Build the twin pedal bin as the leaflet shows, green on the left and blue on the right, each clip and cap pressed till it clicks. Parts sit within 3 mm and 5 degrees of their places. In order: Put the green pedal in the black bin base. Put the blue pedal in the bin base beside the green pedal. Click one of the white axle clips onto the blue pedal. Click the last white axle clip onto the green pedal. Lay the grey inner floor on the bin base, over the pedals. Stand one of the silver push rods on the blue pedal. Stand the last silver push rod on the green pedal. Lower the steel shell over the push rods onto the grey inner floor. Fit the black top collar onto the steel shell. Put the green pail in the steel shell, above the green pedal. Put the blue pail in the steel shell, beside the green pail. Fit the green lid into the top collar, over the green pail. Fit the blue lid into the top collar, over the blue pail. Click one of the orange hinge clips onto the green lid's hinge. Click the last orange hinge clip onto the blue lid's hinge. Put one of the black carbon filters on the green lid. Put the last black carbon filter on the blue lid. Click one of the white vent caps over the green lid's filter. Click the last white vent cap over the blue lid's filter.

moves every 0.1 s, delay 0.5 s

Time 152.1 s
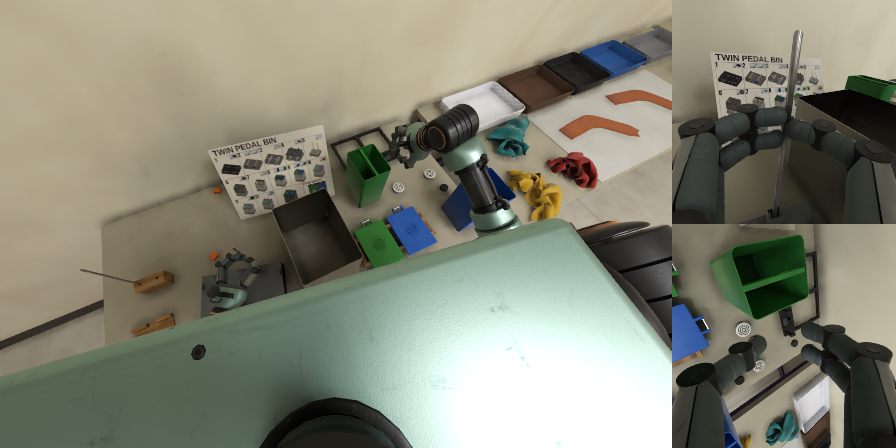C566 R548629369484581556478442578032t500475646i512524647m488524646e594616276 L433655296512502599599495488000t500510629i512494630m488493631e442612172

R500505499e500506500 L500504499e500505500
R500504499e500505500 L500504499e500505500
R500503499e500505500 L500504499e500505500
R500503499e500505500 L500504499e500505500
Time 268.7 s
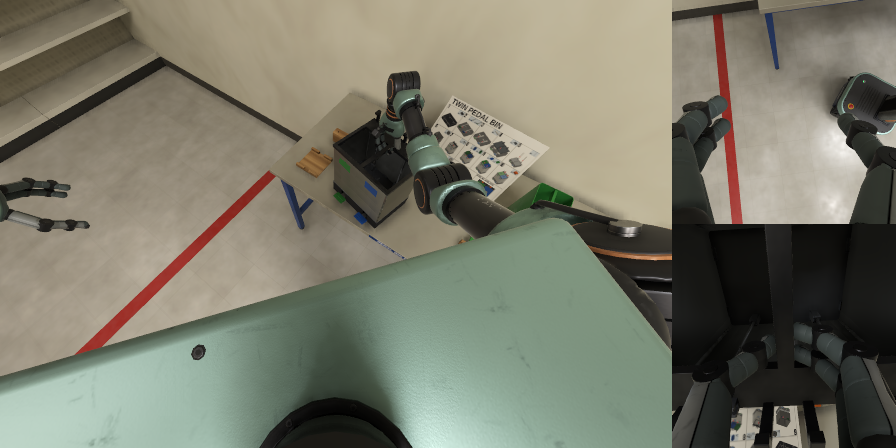C566 R546657395500600502435498576010t500487646i512514646m488514646e556602314 L347615311535585540569505428102t500560646i512441647m488441647e368581223

hold
R501498498
hold
hold
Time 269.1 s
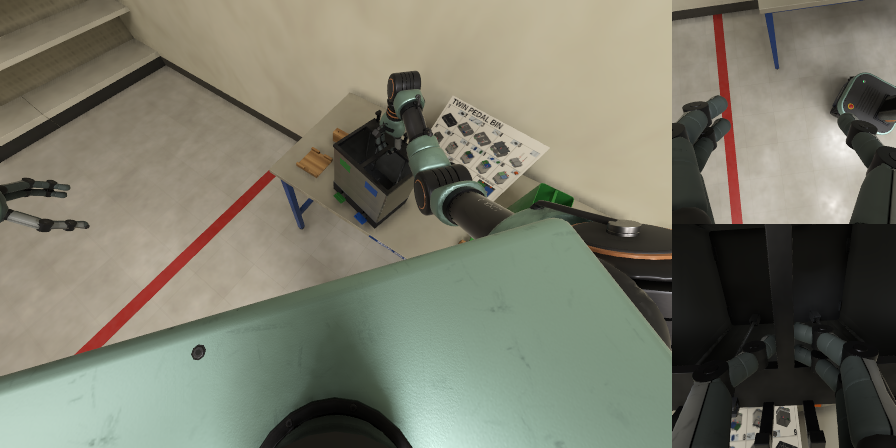C566 R546657394500600503435498576010t500487646i512514646m488514646e557602313 L347615311535585540569505428102t500560646i512441647m488441647e368581222

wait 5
R501499498t500515493i500487495m500486494
Rt500505499i500496499m500496499
Rt500499500i500501500m500501500
Rt500498500i500502500m500502500
Rt500497499i500503499m500503499
Rt500495499i500504499m500504499
Rt500490500i500509500m500509500
Rt500492500i500506500m500506500
hold
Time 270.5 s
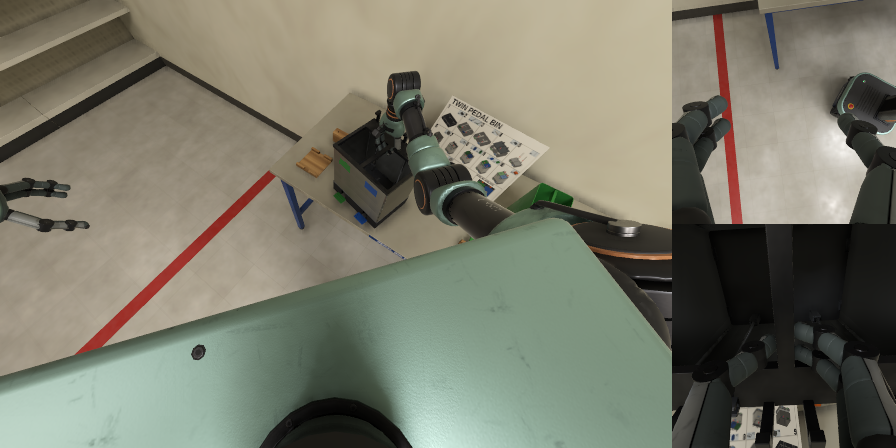C566 R546657394500600503435498576014t500485646i512516647m488516647e556602314 L347615311535585540569505428102t500560646i512441647m488441647e368581223

hold
hold
hold
R502490500 L504499503500497500500t500495500i500505500m500505500
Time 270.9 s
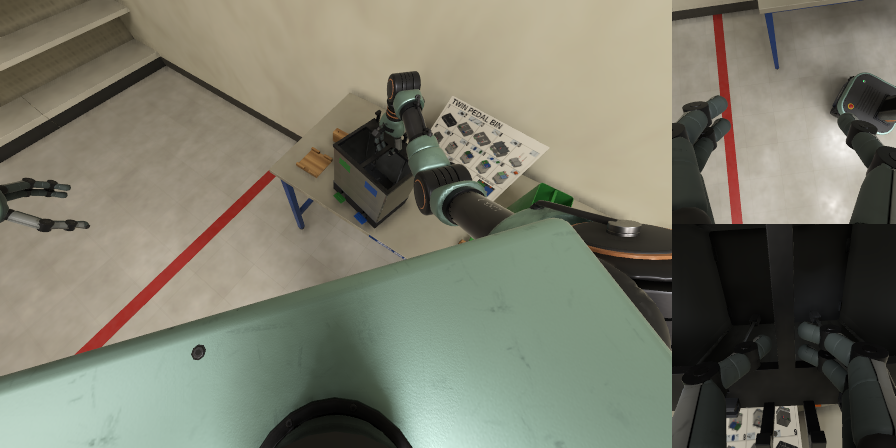C566 R546657394500600503435498576027t500478646i512522646m488522646e556602314 L347615311535585540569505428102t500560646i512441647m488441647e369581223

R502480500 L507500508500493500500t500488500i500512500m500511500
R501469500 L511502514500489500500i500512500m500511500
R498462499500502501500 L513503519499485500500t500492500i500512500m500511500
R491463501500506503500 L515503523499483499500t500496500i500512500m500512500
R485470503500511505500 L515503525500482499500t500496500i500512500m500512500
R480480505499514506500 L516503526500481500500t500494500i500512500m500512500
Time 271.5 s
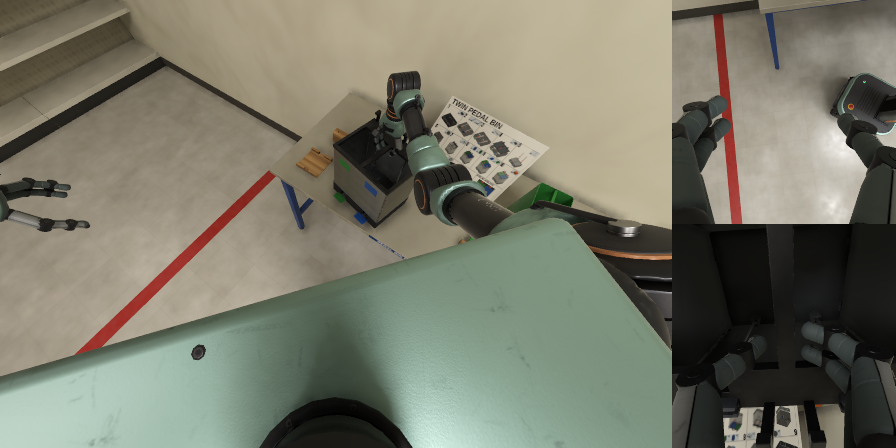C566 R546656394500600502435498576032t500475645i512524646m488524646e557602314 L347615312535585540571505429100t500559646i512442647m488442647e369582223

R479489507499515506500 L516503524499481500500t500492500i500512500m500512500
R478494507500515507500 L516503525499481500500t500491500i500512500m500512500
R478495507500515507500 L516503526500481500500t500489500i500505500m500505500
R478494507500515507500 L516503526500481500500t500488500i500505500m500506500
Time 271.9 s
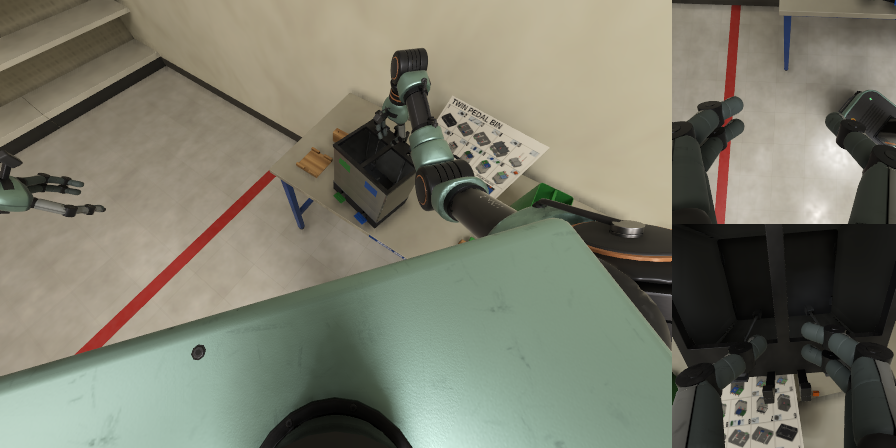C566 R544642395499600503438497578032t500475645i512524646m488524646e557600316 L351617320527585545583503444074t500548646i512457647m488456647e371586225

R478493507500515507500 L516502525500481500500t500495500i500501500m500501500
R479493506500515506500 L515503523499481499500t500495498i500507498m500508498
R479493506500515507500 L516503523499482499500t500496500i500501500m500502500
R479494506500515507500 L516503524500482500500t500494499i500503499m500503499
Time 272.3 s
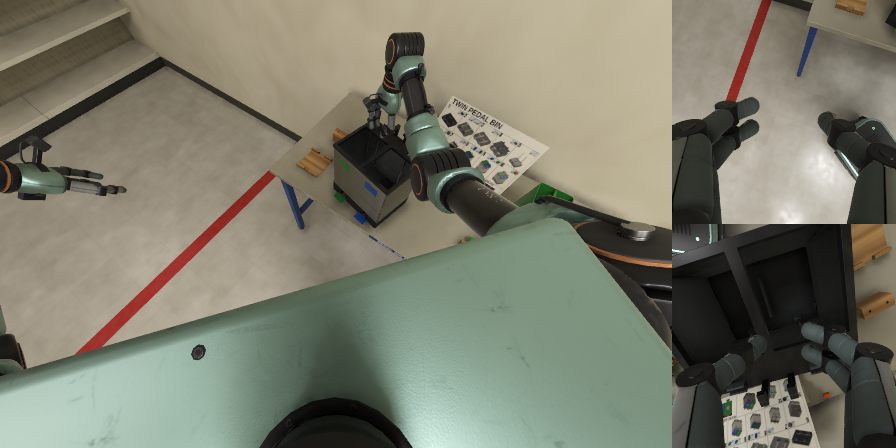C566 R534636398490599504459492591032t500475645i512524646m488524646e552595319 L357619333513586550596502472048t500538646i512473647m488472647e378595234

R478494506500515507500 L516503525500481500500t500489497i500507498m500507498
R477494506500515507500 L517503525499481500500t500499500i500501500m500500501
R478494505500515507500 L517503525499481500500i500497501m500497501
R479494506500515506500 L516503525499481500500t500504502
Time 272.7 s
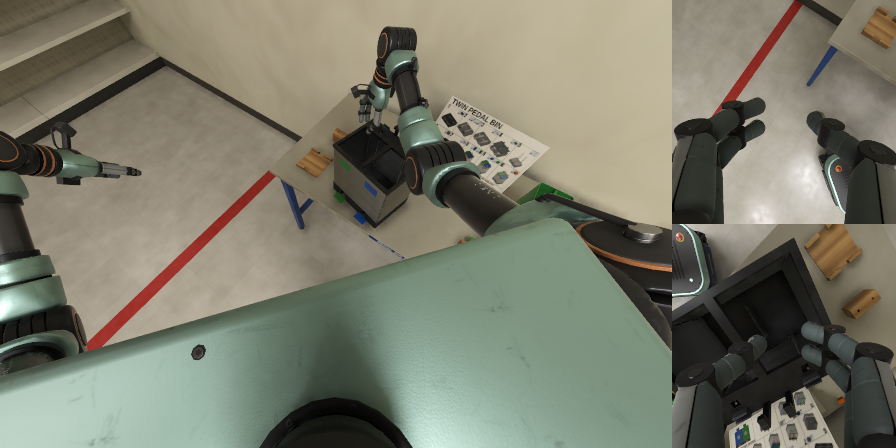C566 R525634401482598506477490597032t500475645i512524646m488524646e549592320 L362620342501586551600501495037t500530645i512476646m488476646e385601242

R478493505500515506500 L515503525500481500500
R477493505500515507500 L515502526500481500500
R478494505500515507500 L513502526499482500500
R478493505499515507500 L514502526499481500500
